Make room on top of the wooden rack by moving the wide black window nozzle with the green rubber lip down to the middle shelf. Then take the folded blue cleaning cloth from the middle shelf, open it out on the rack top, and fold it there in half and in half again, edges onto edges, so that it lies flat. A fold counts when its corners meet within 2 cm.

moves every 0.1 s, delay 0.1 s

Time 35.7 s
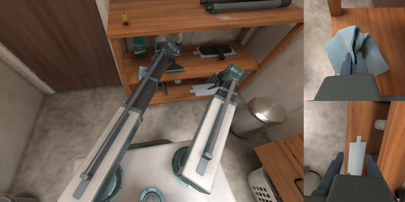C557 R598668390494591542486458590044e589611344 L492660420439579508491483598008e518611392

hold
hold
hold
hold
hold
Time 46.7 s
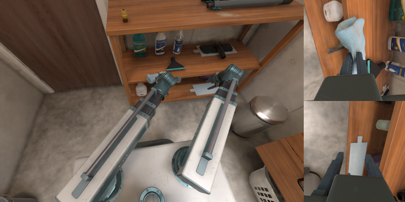C557 R598668390494591542486458590044e589611344 L515654395489570571489428569008e506611331

L524498487
L513499492
L504498497
hold
L500498500
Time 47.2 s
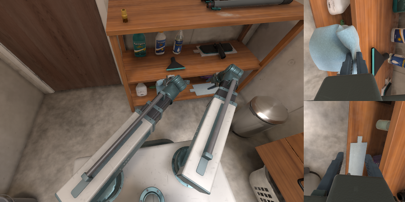C557 R598668390494591542486458590044e589611344 L524655389489570571489429569008e515611326

hold
hold
R500497500 L499497499
R499495500 L499494500
R499491499e500493500 L499491500e500493500
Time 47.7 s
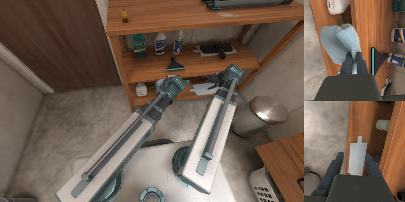C557 R598668390494591542486458590044e589611344 L524655389489570570489429569008e515611326

R500487499e500489499 L499487500e500489500
R500484500e500486500 L500484499e500486499
R499481500e500483500 L500481499e500483499
R499478499e500481499 L499478500e500481499
R500475499e500479498 L499475500e500479499
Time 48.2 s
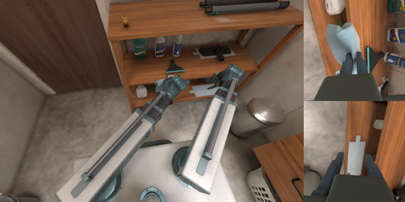C557 R598668390494591542486458590044e589612344 L524655389489570570489429569008e515612326

R500473500e501478497 L500472500e500478497
R500470500e500478496 L500469499e500478496
R499470499e500478496 L499471499e500478497
R499471499e500478498 L499472500e500478498
R500473500e500478500 L499474500e500478500
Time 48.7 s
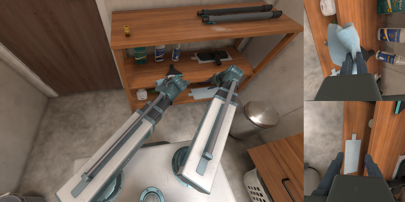C557 R598667390493590543486456589044e589612343 L524654389489569572489427568008e515612325

R500472500e500478500 L500473500e500478499
R499472500e500478499 L500473499e500478499
R499472499e500478499 L500473499e500478499
R499472499e500478499 L499473500e500478499
R500472499e500478499 L499473500e500478499
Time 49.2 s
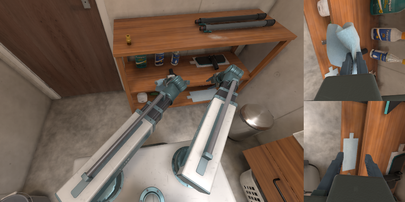C557 R598667390493590543486456589044e589612343 L524654389489569572489428568008e515612326

R500472500e500478499 L499473499e500478499
R499472500e500478499 L499473499e500478499
R499472500e500478499 L499473500e500478499
R500471499e500478498 L500472500e500478499
R500471499e500478498 L500472499e500478498
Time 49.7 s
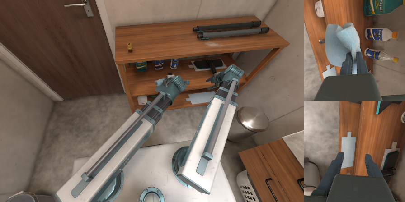C557 R598667390493590543486456589044e589612343 L524654390489569572489427568008e515612326

R499472499e500478499 L499473499e500478499
R499472500e500478500 L499474500e500478500
R499472500e500478500 L499473500e500478499
R499472499e500478499 L499473499e500478499
R499472499e500478499 L499473499e500478499
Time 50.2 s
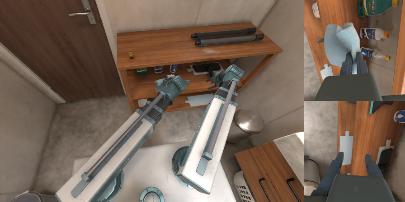C557 R598667390493590543486456589044e589612343 L524654390489569572489428568008e515612326

R500471499e500478498 L500472500e500478498
R500471500e500478499 L500472500e500478499
R499472500e500478500 L499473499e500478499
R499472499e500478500 L499473499e500478499
R499472499e500478499 L499473499e500478499
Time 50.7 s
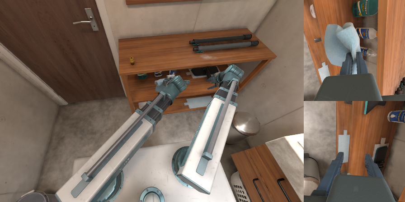C557 R598667390493590543486456589044e589612343 L524654389489569572489427568008e515612325

R500471499e500478499 L499472500e500478499
R499472500e500478499 L499473500e500478499
R499472499e500478499 L499473499e500478499
R499472499e500478499 L499473499e500478499
R500472499e500478499 L500473499e500478499
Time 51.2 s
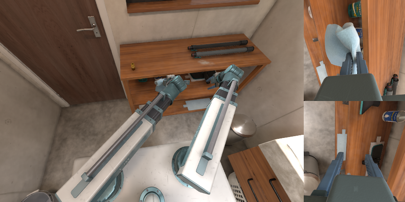C557 R598667390493590543486456589044e589612343 L524654389489569572489427568008e515612325

R500474500e500478501 L500475500e500478500
R499477499e500478502 L499478500e500478502
R499481499e500481502 L499482499e500481501
R499486499e500487501 L499486499e500487500
R499491500e500492500 L499490499e500492499
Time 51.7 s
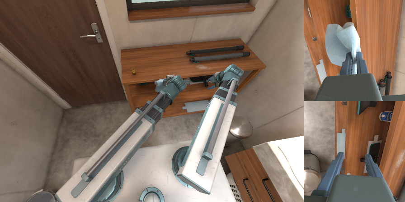C557 R598668390494591542486458590044e589611343 L524655389489570570489429569008e515611326

R499494500e500496500 L499494500e500496500
hold
hold
L499498499
hold
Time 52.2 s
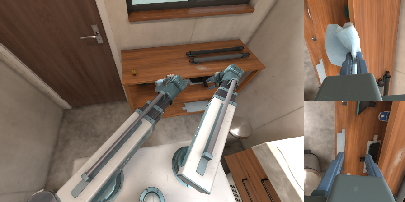C557 R598668390494591542486458590044e589611344 L524655390489570570489429569008e515611326

hold
hold
hold
L505494504504505500500
L511489510507511499500
